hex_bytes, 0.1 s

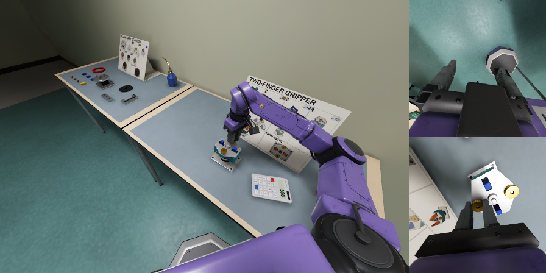R 125 449 391, 1 100 0, -81 1 -59, 25. L -554 290 134, 0 100 0, 97 0 26, 94. Base. Head -15 48. Camera 1365, 0 74 67, 100 0 0

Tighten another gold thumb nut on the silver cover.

800800800800800800945800800800800800800000800800800800800
